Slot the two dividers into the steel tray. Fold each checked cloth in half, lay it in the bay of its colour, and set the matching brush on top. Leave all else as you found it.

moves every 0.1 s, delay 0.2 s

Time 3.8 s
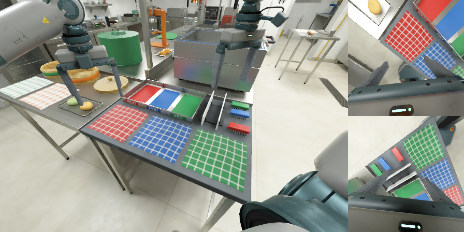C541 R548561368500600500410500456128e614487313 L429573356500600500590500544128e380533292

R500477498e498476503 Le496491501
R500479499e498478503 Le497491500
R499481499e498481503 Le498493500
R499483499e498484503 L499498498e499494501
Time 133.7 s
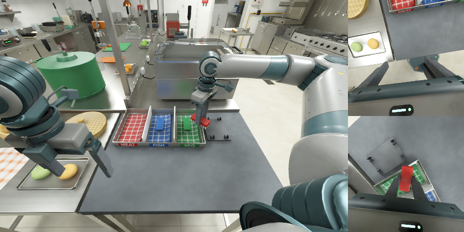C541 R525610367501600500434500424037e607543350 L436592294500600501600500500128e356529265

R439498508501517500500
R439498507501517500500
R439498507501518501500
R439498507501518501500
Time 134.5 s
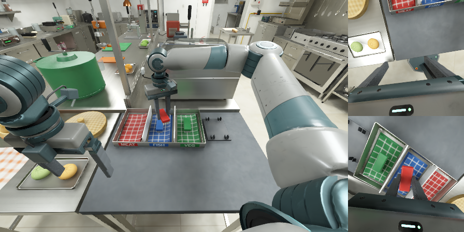C541 R481609373501600499408500461037e565538365 L436592294500600501600500500128e357528265

R450501506501518500500e447501499
R451500507501517501500e449502497
R454500507501516501500e452503496
R457502507501513501500e454505495
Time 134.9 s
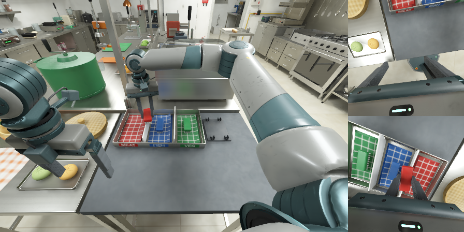C541 R461610376501600499402501482037e545538365 L436592294500600501600500500128e357529265

R465510505501509501500e461510495
R473520504e470515496
R485527502e481517498
R494528501
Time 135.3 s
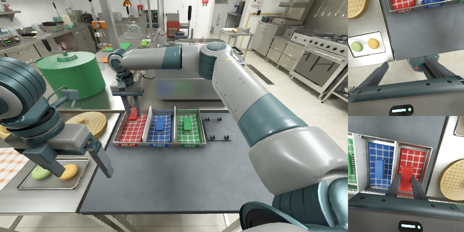C541 R445612378501600500400501499037e529539363 L436592294500600501600500500128e357529265

R500526499
R502523499
R501518499
R501515499
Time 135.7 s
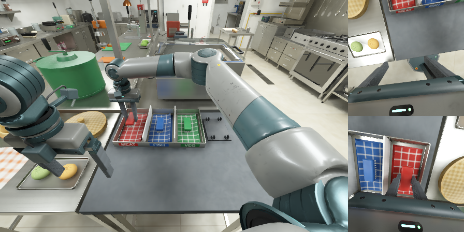C541 R441621378500600500400500500037e524544363 L436591294500600501600500500128e357528265

R500510499
R500507500
R500504500
R501504499
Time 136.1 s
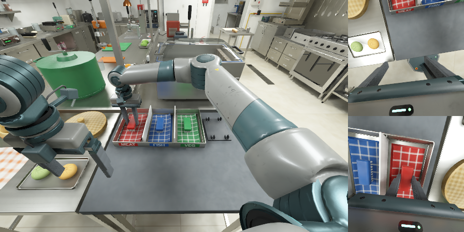C541 R441628378500600500400500500037e524548363 L436591294500600501600500500128e357528265

R502503499
hold
hold
hold
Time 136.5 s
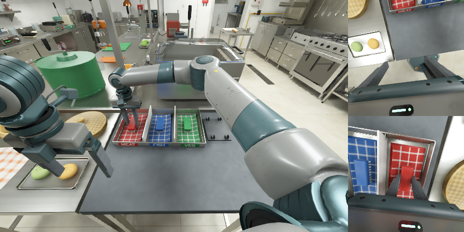C541 R441629379500600500400500500037e524549363 L436591294500600501600500500128e357528265

hold
hold
R501499499
hold
R502499499
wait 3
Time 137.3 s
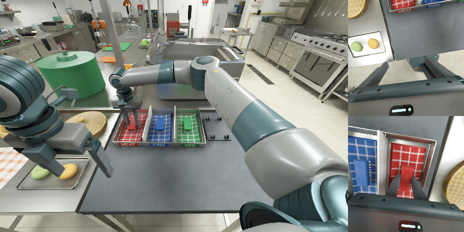C541 R441630379500600500400500500037e524549363 L436591294500600501600500500128e357528265

R500499499500500500515
hold
hold
hold
hold
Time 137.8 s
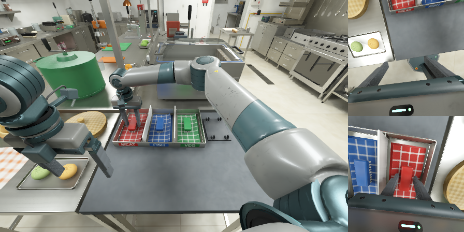C541 R441630379500600500400500500052e524549363 L436591294500600501600500500128e357528265

hold
R501497499
R501494499
R501488500
R501483500
R501477500
R501472499
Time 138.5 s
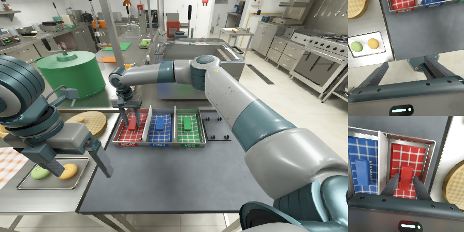C541 R441628379500600500400500500052e525548363 L436591294500600501600500500128e357528265

R501466499e497482498
R502463499e498479498
R508460496e504476498
R515461492e513479500
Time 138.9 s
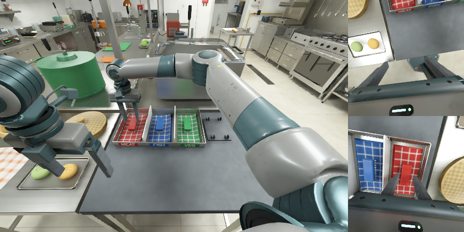C541 R441619379500600500400500500052e525543363 L436591294500600501600500500128e357528265

R527467486e526483502
R537474481e536486503
R545483477e543490504
R549487475499500500510e547492503
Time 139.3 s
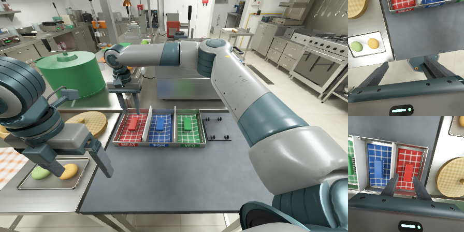C541 R446606377500600501400500500052e531535363 L436592294500600501600500500128e357529265

R552490472e549494501
R554492470499500499511e551495499
R556493470e551496496
R556493471499500499512
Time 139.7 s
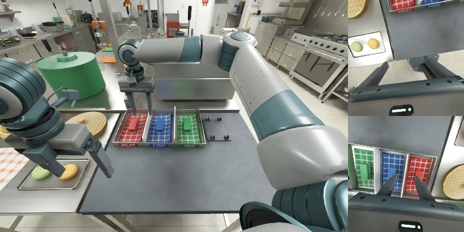C541 R462601368499600501400499500062e548532364 L436592294500600501600500500128e357529265

R556493472
R555492472499500499512
R555492472
R554493471499500499513
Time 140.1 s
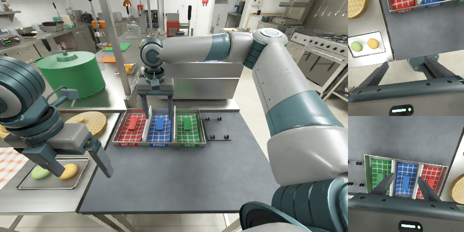C541 R482598359499600501400499500085e568529363 L436592294500600501600500500128e357528265

R553493471
R551494472499500499512e548501482
R549493473e546501480
R547493474499500500506e544502478
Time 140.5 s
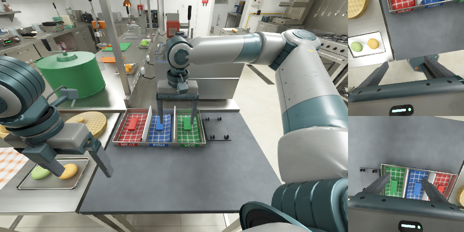C541 R502596349500600501400500500110e586530358 L436592294500600501600500500128e357529265

R545492475
R543492476
R539493478
R535494480
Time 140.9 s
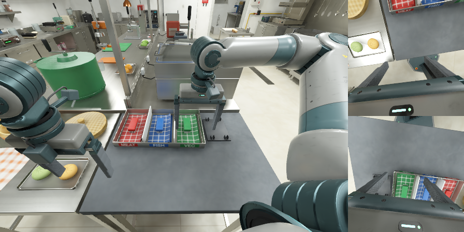C541 R519594341499600500400499500128e604531350 L436592294500600501600500500128e356529265

R531495482
R528496484
R524496487
R520497490
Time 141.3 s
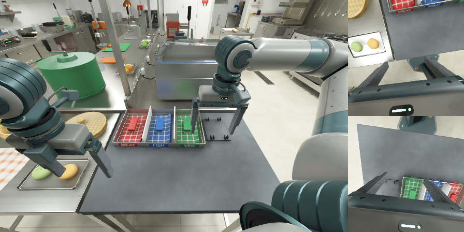C541 R532592334499600500400499500128e617534342 L436592294500600501600500500128e356529265

R514498493
R508498496
R504498497
hold
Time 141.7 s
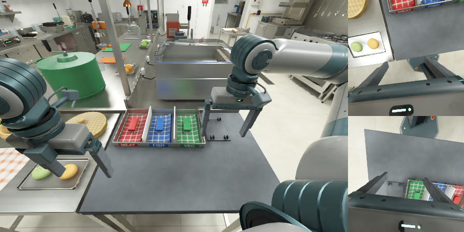C541 R540591331499600500400499500128e624537336 L436592294500600501600500500128e356529266

hold
hold
hold
hold
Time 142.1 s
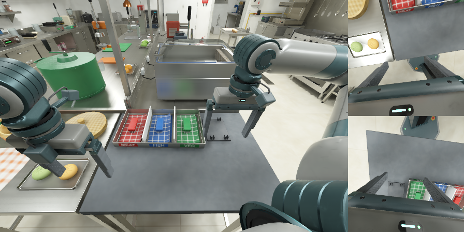C541 R541591330500600500400500500128e625537335 L436592294500600501600500500128e356529265

hold
hold
hold
hold
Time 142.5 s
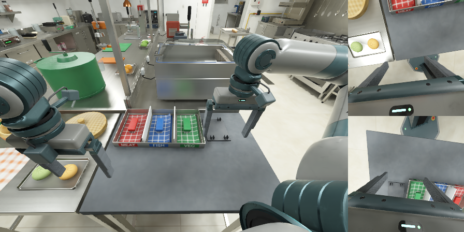C541 R541591330500600500400500500128e625537335 L436592294500600501600500500128e356529265

hold
